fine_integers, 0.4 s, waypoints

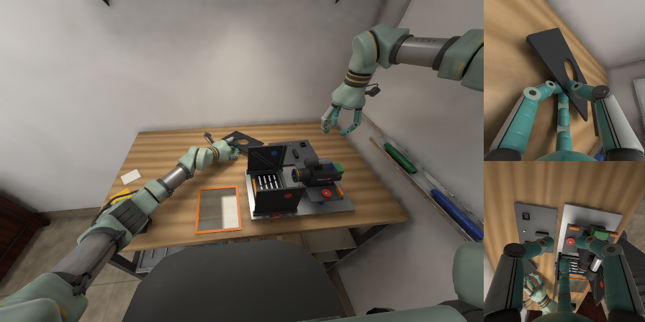R 570 -372 990, 0 0 -100, -94 34 0, 40, tips 0 -28 147, 24 14 147, -24 14 147. L 719 -40 802, 68 -60 -42, 31 -28 91, 2, tips 0 11 146, 6 -5 146, -5 -5 146. Base. Head -6 46. Camera 107 -10 1342, 69 -7 -72, -10 -100 0
56978,-37233,99022,18079,-25692,-33,3971,0,-2771,14693,2390,1420,14670,-2422,1416,14662,71873,-3957,80235,18632,8396,5420,163,0,1121,14594,616,-523,14579,-501,-511,14602,0,0,0,-996,7987

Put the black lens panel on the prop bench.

56986,-37238,99006,18079,-25692,-31,4013,0,-2767,14697,2419,1438,14680,-2456,1425,14672,71849,-4003,80160,18648,8405,5412,1093,0,2740,14979,-550,350,13776,720,379,13758,-4,-6,-4,-996,7962
